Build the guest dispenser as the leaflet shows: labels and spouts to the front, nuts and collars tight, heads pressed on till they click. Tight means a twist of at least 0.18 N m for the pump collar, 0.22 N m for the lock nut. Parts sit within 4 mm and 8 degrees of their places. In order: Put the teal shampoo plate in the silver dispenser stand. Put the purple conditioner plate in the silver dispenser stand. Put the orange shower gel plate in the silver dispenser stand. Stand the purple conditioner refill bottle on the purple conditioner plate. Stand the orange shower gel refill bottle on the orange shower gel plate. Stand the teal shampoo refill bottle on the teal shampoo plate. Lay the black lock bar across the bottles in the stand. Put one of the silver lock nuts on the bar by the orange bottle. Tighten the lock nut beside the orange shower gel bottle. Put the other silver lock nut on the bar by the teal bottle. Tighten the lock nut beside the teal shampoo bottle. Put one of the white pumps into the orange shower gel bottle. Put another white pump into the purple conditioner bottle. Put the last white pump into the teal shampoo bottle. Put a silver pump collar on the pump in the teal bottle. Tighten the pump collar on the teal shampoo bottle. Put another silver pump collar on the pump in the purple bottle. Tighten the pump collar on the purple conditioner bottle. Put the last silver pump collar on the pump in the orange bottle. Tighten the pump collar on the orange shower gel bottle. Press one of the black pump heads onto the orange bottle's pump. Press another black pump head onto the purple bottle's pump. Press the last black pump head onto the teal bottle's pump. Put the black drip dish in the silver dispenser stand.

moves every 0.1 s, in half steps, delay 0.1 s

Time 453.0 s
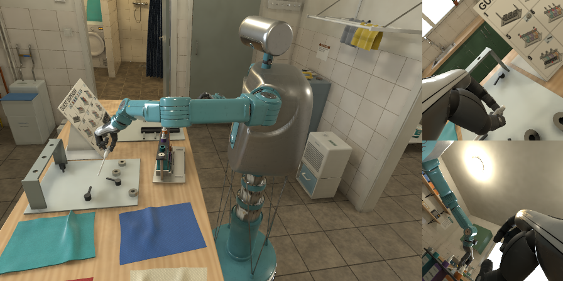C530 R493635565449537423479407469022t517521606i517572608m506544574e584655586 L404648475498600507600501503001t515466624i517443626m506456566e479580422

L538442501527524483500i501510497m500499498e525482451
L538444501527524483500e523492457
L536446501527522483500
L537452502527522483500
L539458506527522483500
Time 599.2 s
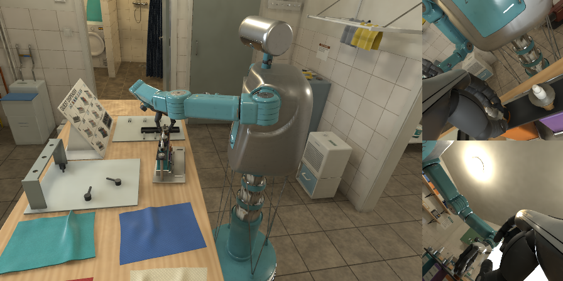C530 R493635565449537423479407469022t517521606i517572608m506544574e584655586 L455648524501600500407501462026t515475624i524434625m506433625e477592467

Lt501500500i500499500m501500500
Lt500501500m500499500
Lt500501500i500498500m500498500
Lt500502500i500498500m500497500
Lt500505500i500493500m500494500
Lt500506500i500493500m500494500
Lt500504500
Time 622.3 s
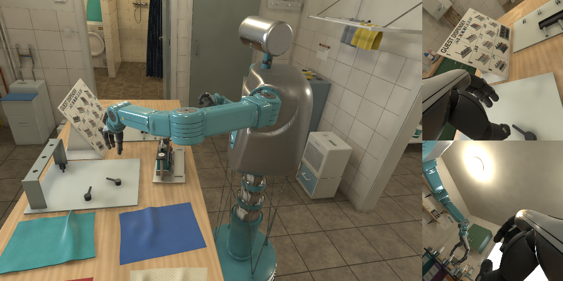C530 R493635565449537423479407469022t517521606i517573608m506544574e584655586 L414643463500600500575500434042t515482624i524424625m506424625e488582405

L469526450500460500500t500496500m500501500
L466526451500460500500t500501500
L467524452499462502500
L469522453499462502500e494498508
L473524454500460500500
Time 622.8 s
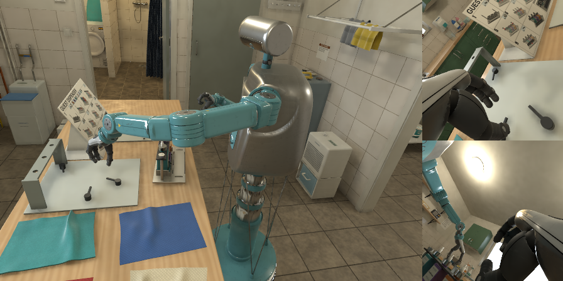C530 R493635565449537423479407469022t517521606i517573608m506544574e584655586 L406650450500600500593500464040t515480624i524425625m506426625e488584405

L473524457500460500500
L473526457498462499500
L469528459499462502500i500501500
L473534467499468502500t500496500m500501500
L479542475499476502500t500499500
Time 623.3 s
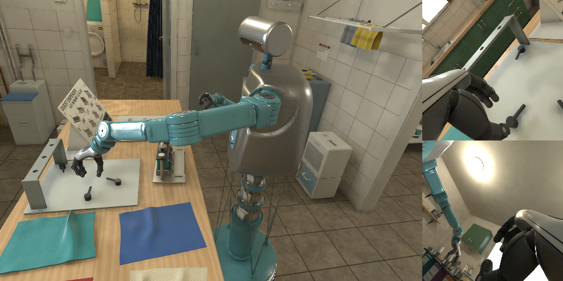C530 R493635565449537423479407469022t517521606i517573608m506544574e584655587 L398657439500600501600500499040t515481624i524425625m506426625e486585408

L484552484500482500500t500497500
L489560491500488500500t500501500
L493550496499492502500
L493534499499494502500
L496516502
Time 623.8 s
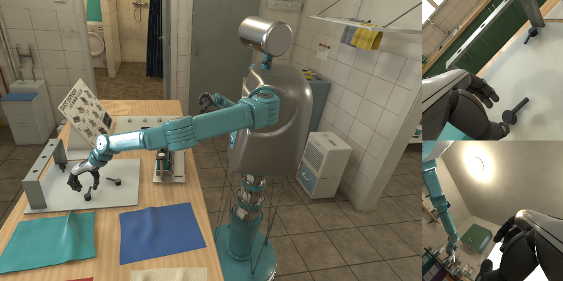C530 R493635565449537423479407469022t517521606i517573608m506544574e584655587 L395670436500600500599500512038t515479624i524426625m506426625e483593415

hold
hold
L498510499i500501500
L497518497t500496499m500501500
L497524500t500499500e496510517
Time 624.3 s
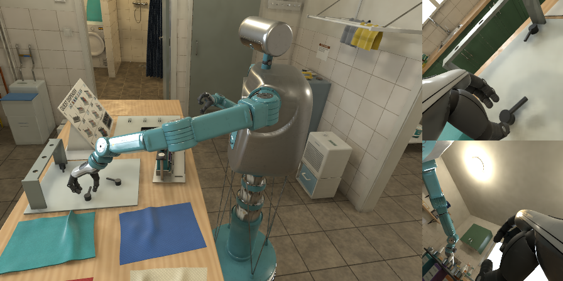C530 R494635565449537423479407469022t517521606i517573608m506544574e584655587 L395672436500600500599500513038t515480624i524426625m506426625e482595417

L496522502t500497500
L499520502t500493499i500503500m500503499
L500516500t500501500i500501500m500500501
L500512497
L500512500m500499501
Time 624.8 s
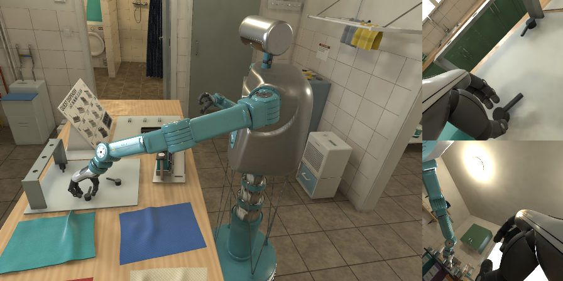C530 R493635565449537423479407469022t517521606i517573608m506544574e584655586 L394677436500600500599500513031t515475624i524429625m506428625e482598420

L500508500
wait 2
Lt500498501i500501501m500503500
Lt500495501i500507501m500506500
Lt500495500i500509500
Lt500494500i500506500m500506500
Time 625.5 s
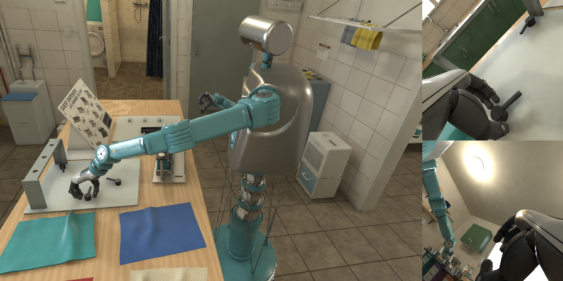C530 R493635565449537423479407469022t517521606i517573608m506544574e584655586 L394679436500600500599500513032t515477625i524429626m506430626e482599421

Lt500498499m500501499
Lt500493498i500503499m500503498
Lt501486496i499507498m500506498
Lt502479494i498511497m500510497
hold
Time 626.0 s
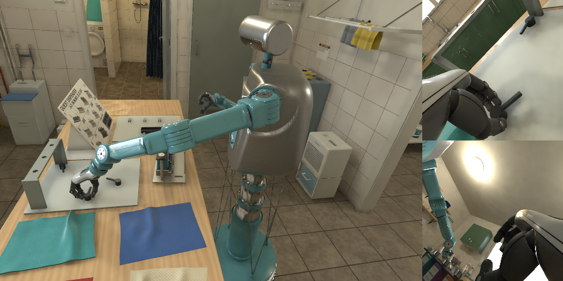C530 R493635565449537423479407469022t517521606i517573608m506544574e584655586 L394679436500600500599500513019t515470624i524436625m506435624e482599421

hold
Li499510497m499509496
hold
Lt501483495i499509497
hold
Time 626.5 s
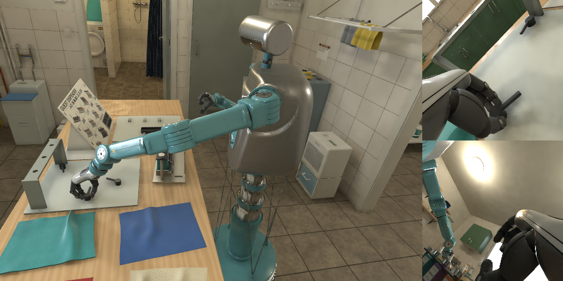C530 R493635565449537423479407469022t517521606i517573608m506544574e584655586 L394679436500600500599500513017t516469624i524437625m506436625e482599421

L500496500t501484495m500508497
L502488501i499507497
L500478500t501485495
L498472499i499507498m500507498
L498474499
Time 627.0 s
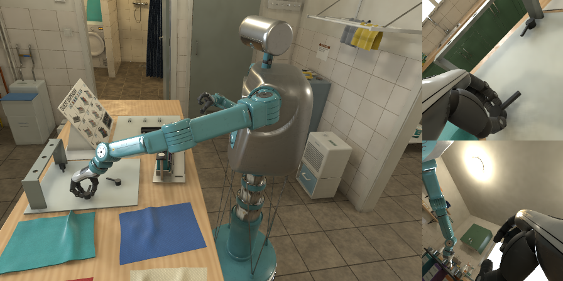C530 R493635565449537423479407469022t517521606i517573608m506544574e584655586 L394676436500600500599500513017t515469624i524438625m506436624e482598420

L499476502t501482494i498508498m500509497
L500482500i498510497m500510496
hold
Lt501484495i498509497
hold
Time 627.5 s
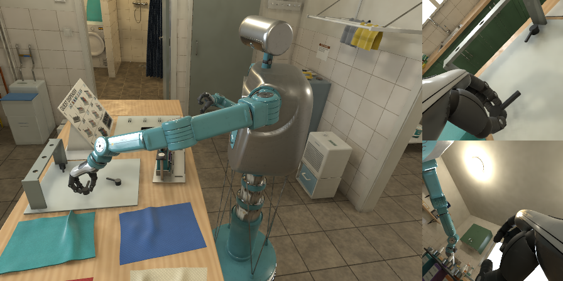C530 R493635565449537423479407469022t517521606i517573608m506544574e584655586 L394671436500600500599500513017t515469624i524438625m506436625e482595418

hold
L505490507500506500500
L511478517500510500500t501485495i499508498m500508497
L521460531500518500500
L531448541500526500500
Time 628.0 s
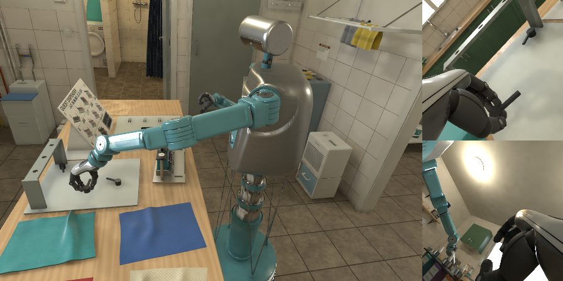C530 R493635565449537423479407469022t517521606i517573608m506544574e584655586 L395669437500600500600500509017t515469624i524438625m506436625e483593416

L537432549500532500500e517452464
L542426556500536500500t501486496i499507498
L544422560500538497500
L544424560500538497500
L541428563501538498500t501487496
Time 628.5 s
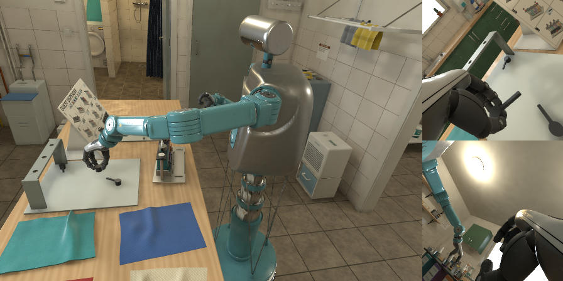C530 R494635565449537423479407469022t517521606i517573608m506544574e584654586 L404652451499600500598500480017t515469624i524438625m506436625e487583407

L541438566501538498500
L541452563501538498500i499506498m500507497e503476500
Re499504502 L541468563500538500500
L542480562500536500500
L545490561500536497500e495494509
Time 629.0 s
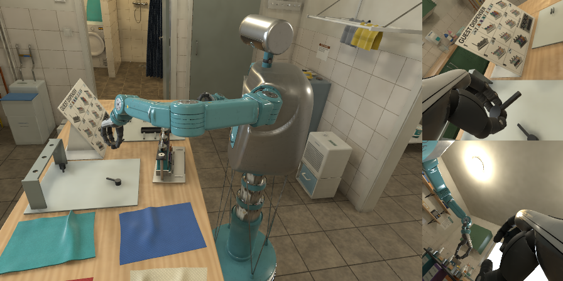C530 R494635565449537423479407469022t517521606i517573608m506544574e584654586 L415637467499600500585501448017t515469624i524438625m506436625e488576406

Re498498499 L547490563501538498500
L548494564500538500500
L545494564500538500500
L543486567501538498500e485494524
Re499500502 L547488568501538498500e484492528
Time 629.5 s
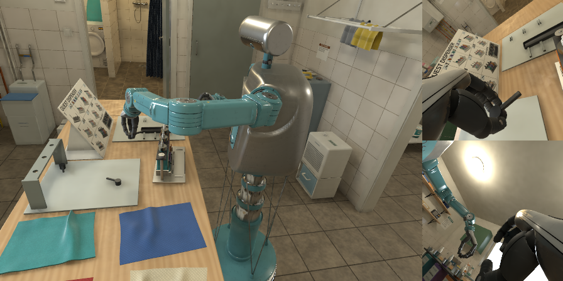C530 R493635565449537423479407469022t517521606i517573608m506544574e584655586 L427634484499600500563500422017t515469624i524438625m506436625e486576409

L549486567500536500500
L547488565500536500500
L547496563500538497500
L542494562501538498500
L538494558500534500500
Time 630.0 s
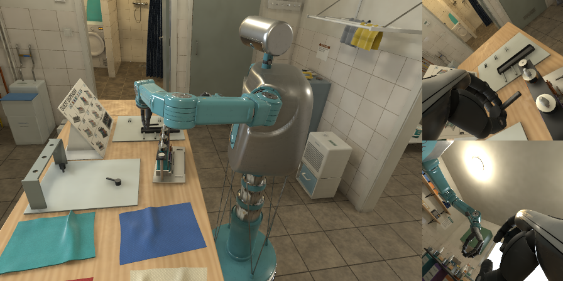C530 R494635565449537423479407469022t517521606i517573608m506544574e584655586 L440631502500600500533500406017t515469624i524438625m506436625e482576417

L533496548500528500500
L528500539500520500500
L522506529501512498500
L519508524e494496516
L516508521500502500500
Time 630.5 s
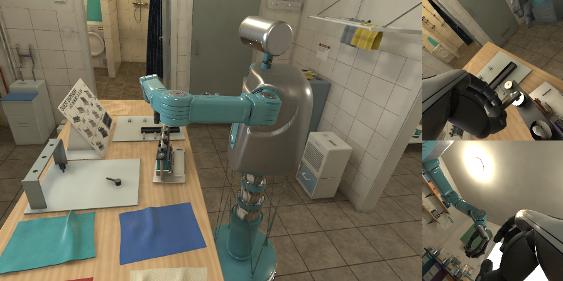C530 R493635565449537423479407469022t517521606i517573608m506544574e584655586 L448631514500600500511500401017t515469624i524438625m506436625e478578425

L515508520
L515510520500502500500
L513514519
L513514519500502500500
L516514518
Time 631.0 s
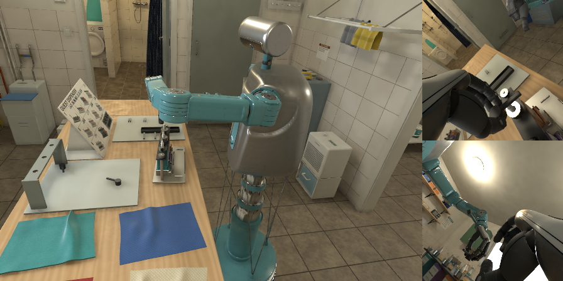C530 R493635565449537423479407469022t517521606i517573608m506544574e584655586 L452634519500600500509500400017t515469624i524438625m506436625e477578429

L516512518502502501500
L513510516
L507508511
hold
hold
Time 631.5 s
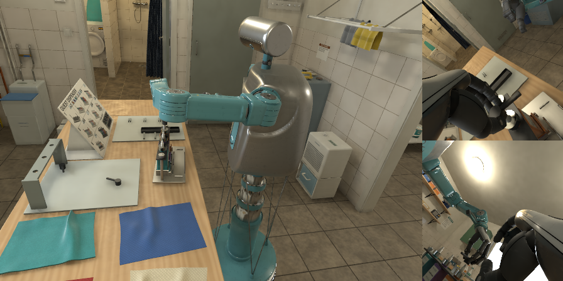C530 R493635565449537423479407469022t517521606i517573608m506544574e584655586 L455637524500600500508500400017t515469624i524438625m506436625e476579432

hold
hold
L497498500t501486496i498506498m500508497
hold
L497500500
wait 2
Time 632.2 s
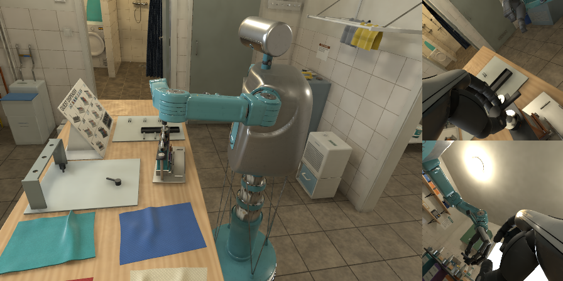C530 R493635565449537423479407469022t517521606i517572608m506544574e584655586 L455637524500600500508500400017t515469624i524438625m506436625e476579432

hold
L499502502
hold
L497504500
L498506499
L501506498
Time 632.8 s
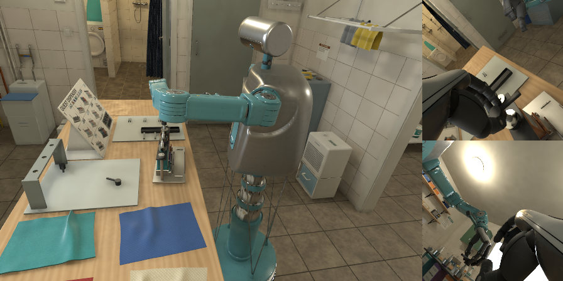C530 R493635565449537423479407469022t517521606i517573608m506544574e584655586 L454637524500600500508500400017t515469624i524438625m506436625e476579432

L501506498
hold
Lt501485496i499507498m500509497
L500502500
hold
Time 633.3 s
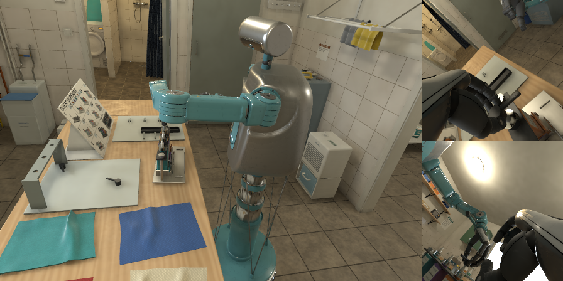C530 R494635565449537423479407469022t517521606i517573608m506544574e584655586 L455638524500600500508500400017t515469624i524438625m506436625e476580432

hold
Lt502478492i498510497m499512495
Lt503470487i497514495m499516492
Lt503469487i497515495
Lt503469487m500517492
hold
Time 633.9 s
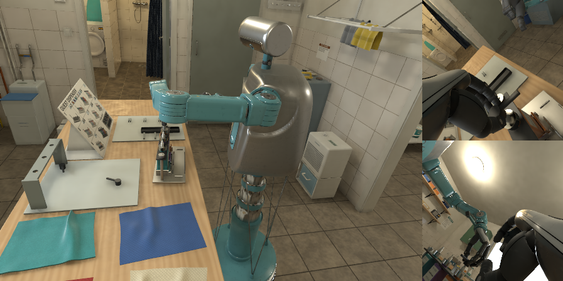C530 R493635565449537423479407469022t517521606i517573608m506544574e584655586 L455638524500600500508500400015t516468624i523438625m506437624e476580432

hold
L500502500
L499504502
L499506502
L500508500
L500510500
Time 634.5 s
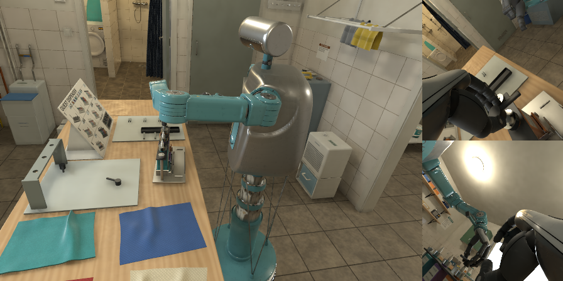C530 R494635565449537423479407469022t517521606i517573608m506544574e584655586 L455639524500600500508500400015t515469624i523439625m507437624e476580432

L498510499498500499500
hold
hold
L500508500
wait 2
L498510499
L498512499
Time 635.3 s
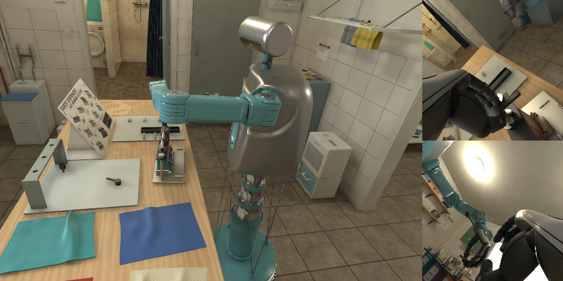C530 R494635565449537423479407469022t517521606i517572608m506544574e584655586 L455639524500600500508500400015t515469624i523439625m507437624e476580432

L498514499
L497516497
L498516499
L498516499
hold
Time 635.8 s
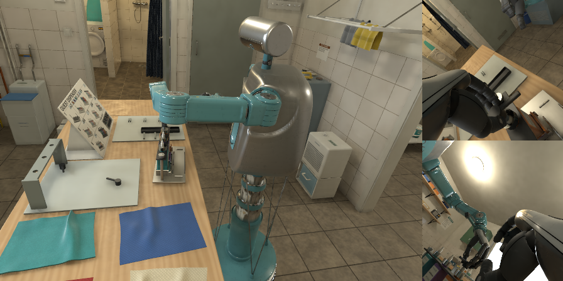C530 R494635565449537423479407469022t517521606i517573608m506544574e584655586 L455640524500600500508500400015t516469624i523439625m507437624e476581432

hold
L498512499
L500514497
L500516497
L500518497
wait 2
L498514499
L498512499
L498510499
L498506496
L498504496
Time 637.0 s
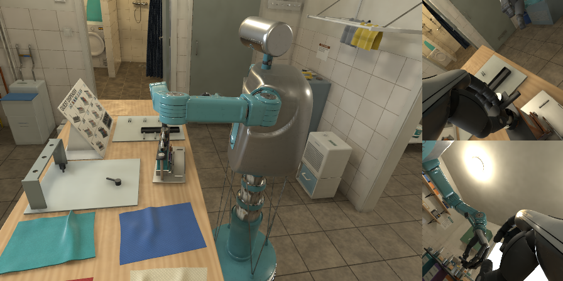C530 R494635565449537423479407469022t517521606i517573608m506544574e584655586 L455640524500600500508500400015t516469624i523439625m507437624e476581432

L497502497
L498500499
L497498500t502468486i499513495
L497496500
L499494502
L500494500
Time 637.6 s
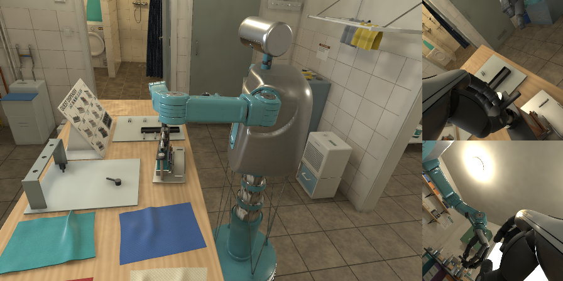C530 R493635565449537423479407469022t517521606i517573608m506544574e584655586 L454640524500600500508500400015t516469624i525440625m507437624e476581432

L500494500
Le502490501
hold
hold
hold
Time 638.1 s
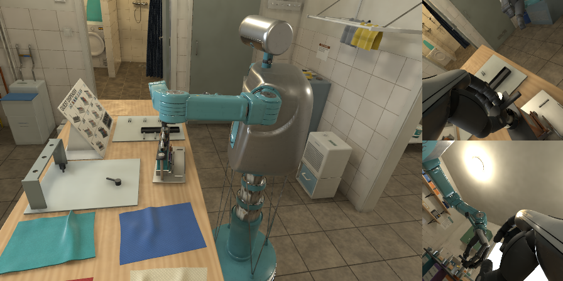C530 R493635565449537423479407469022t517521606i517573608m506544574e584654586 L454639524500600500508500400015t515469624i525440625m507437625e476580432

L500498500
L500500500
L500502500
L500504500
hold
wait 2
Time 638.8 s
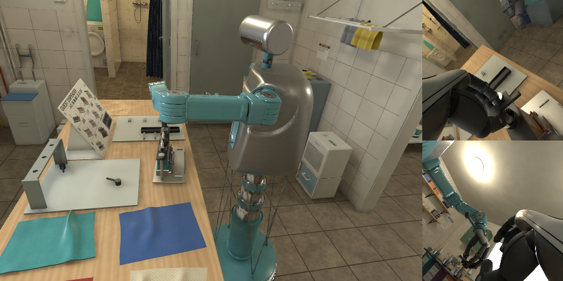C530 R493635565449537423479407469022t517521606i517573608m506544574e584654586 L454640524500600500508500400015t515468624i525440625m507437625e476580432

hold
hold
L498504499t504469486i497512496m498518491
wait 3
Lt501482494i498507498m499510496
Lt500498500i500501500m500501500
Lt500501500i500499500m500499500
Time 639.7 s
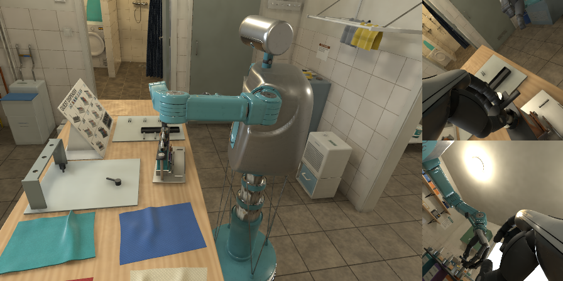C530 R494635565449537423479407469022t517521606i517572608m506544574e584654586 L455640524500600500508500400015t516468624i525439625m506436625e476580432

Lt500501500i500499500m501499500
Lt500501500i500498500m500498500
Lt500502500i500498500m500498500
Lt499509500i500491500m500492500
L500500500t499509500i500489499m500492500
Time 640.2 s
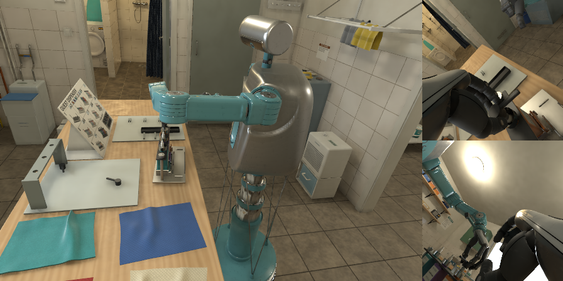C530 R493635565449537423479407469022t517521606i517573608m506544574e584654586 L454640524500600500508500400022t516471624i525436626m506433625e476581432

Lt499506500i499492499m500495500
Li499498500m500499500
Lm500501500
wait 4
L500498500
hold
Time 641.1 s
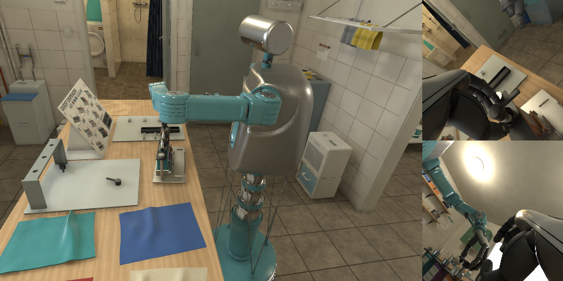C530 R493635565449537423479407469022t517521606i517573608m506544574e584654586 L454640524500600500508500400036t515479624i524428625m506428625e476581432

hold
hold
L499488502
L499474502t500501500i500499500m500499500
L497458495500498500500
L494450485500492500500
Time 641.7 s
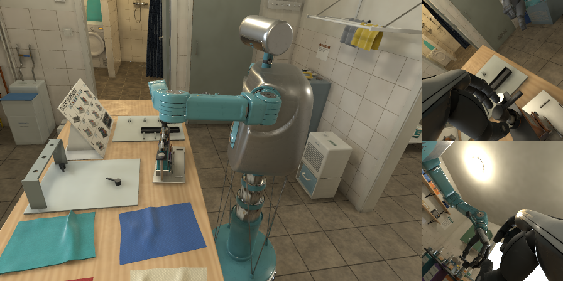C530 R493635565449537423479407469022t517521606i517573608m506544574e584654586 L454637524500600500508500400036t515479624i524428625m506427625e476579432

L488464477500478500500
L485486472500468500500e510472472
L483500467500462500500e512476471
L480504465500460500500e512478473
L478506464500460500500
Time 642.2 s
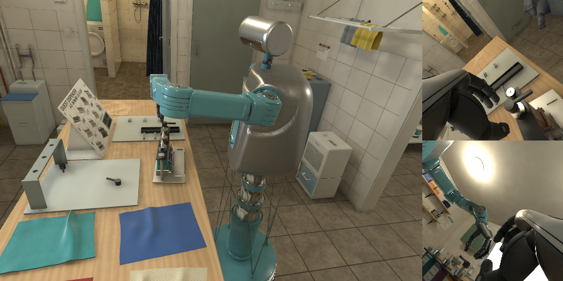C530 R493635565449537423479407469022t517521606i517573608m506544574e584655586 L451631518500600500529500404037t515479624i524427626m506427625e479573426

L478510464500462500500
L477510465500462500500
L477508465500460500500
L481508463500460500500
L480510462500460500500t500501500
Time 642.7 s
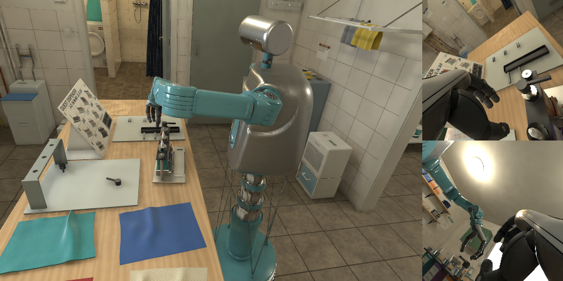C530 R493635565449537423479407469022t517521606i517573608m506544574e584655586 L445633508500600500561500421037t515479624i524427626m506427625e481570420

L478508464500460500500e506494490
L477506465500460500500
L480504465499462502500
L481506463499462502500
L480506465500460500500
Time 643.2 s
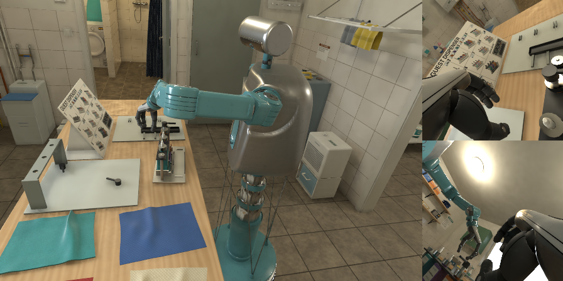C530 R493635565449537423479407469022t517521606i517573608m506544574e584655586 L440634498500600500585500447038t515480624i524427626m506427625e483570417

L480506465500460500500i500499500m500499500
L480506465498462499500
L480504462498462499500
L478506464500460500500e498498506
L477510465500460500500e496498507
